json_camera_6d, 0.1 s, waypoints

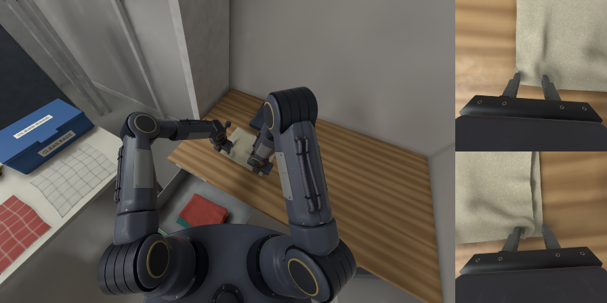R 162 94 874, 14 39 91, 83 46 -32, 44. L -18 -7 944, 14 39 91, 83 46 -32, 44. Base. Head 0 55. Camera 1592, 0 -57 -82
{"right": {"position": [0.162, 0.094, 0.874], "rotation": [0.546, -0.798, 0.254, 0.826, 0.463, -0.321], "gripper": 0.044}, "left": {"position": [-0.018, -0.007, 0.944], "rotation": [0.546, -0.798, 0.255, 0.826, 0.463, -0.320], "gripper": 0.044}, "base": [0.000, 0.000, 0.000], "head": [-0.001, 0.959]}

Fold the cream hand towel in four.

{"right": {"position": [0.165, 0.096, 0.873], "rotation": [0.546, -0.797, 0.257, 0.826, 0.462, -0.323], "gripper": 0.044}, "left": {"position": [-0.021, -0.009, 0.946], "rotation": [0.547, -0.796, 0.258, 0.826, 0.464, -0.318], "gripper": 0.044}, "base": [0.001, 0.000, 0.000], "head": [0.014, 0.966]}
